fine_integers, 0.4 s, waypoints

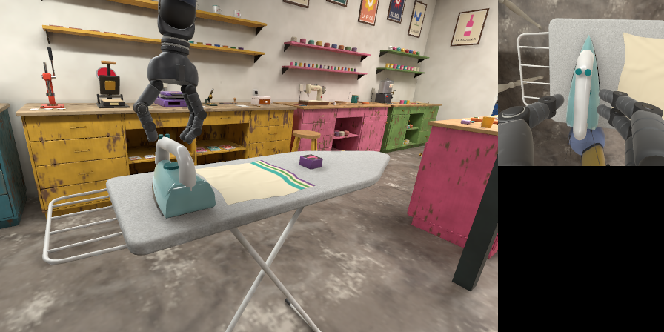R 776 -693 1038, 7 7 -99, -70 -71 -10, 59, tips 0 -41 176, 15 40 178, -15 40 178. Camera 478 -129 1167, 17 -93 -31, -98 -20 5
77631,-69271,103795,-28173,11619,-614,5923,0,-4137,17599,1517,4037,17772,-1517,4036,17772

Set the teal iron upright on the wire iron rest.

77873,-68976,101375,-28153,11600,-671,4602,0,-3164,17479,1517,3123,17711,-1517,3123,17711
